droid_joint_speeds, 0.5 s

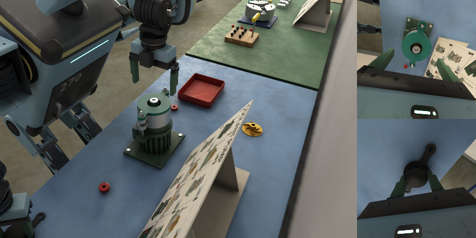R joints 116 105 -96 132 -96 82 77, 295 -467 26, 0 0 -100, -76 -66 0, 52. L joints 145 10 -88 96 116 -93 -2, 415 -24 242, -1 -1 -100, 100 1 -1, 110. Torso joints 368. Base. Camera 793 -614 707, -34 68 -65, 88 47 3

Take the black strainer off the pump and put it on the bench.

[0.00, 0.00, 0.00, 0.01, -0.01, -0.01, 0.00, 0.38, 0.00, 0.00, 0.00, 0.01, 0.00, 0.00, 0.00, 0.00, 0.000, 0.000, 0.000, 0.000]
